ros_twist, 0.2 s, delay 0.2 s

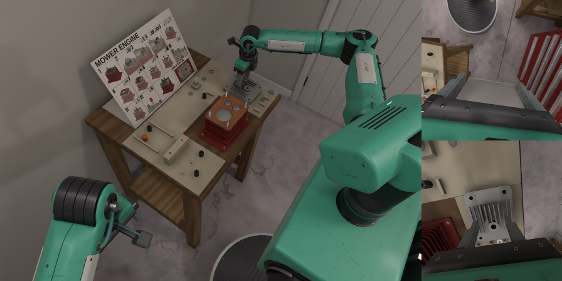R 567 -521 68, -1 0 -100, -2 -100 0, 56. L 420 297 330, 0 0 -100, 0 100 0, 110. Base. Camera 181 337 971, 29 -47 -83, -82 -58 4

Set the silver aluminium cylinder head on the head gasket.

right_twist: {linear: {x: 0.002, y: 0.003, z: -0.056}, angular: {x: 0.00, y: 0.00, z: 0.00}}
right_gripper: {position: 0.056}
left_twist: {linear: {x: 0.000, y: 0.000, z: 0.000}, angular: {x: 0.00, y: 0.00, z: 0.00}}
left_gripper: {position: 0.110}
cmd_vel: {linear: {x: 0.000, y: 0.000}, angular: {z: 0.00}}
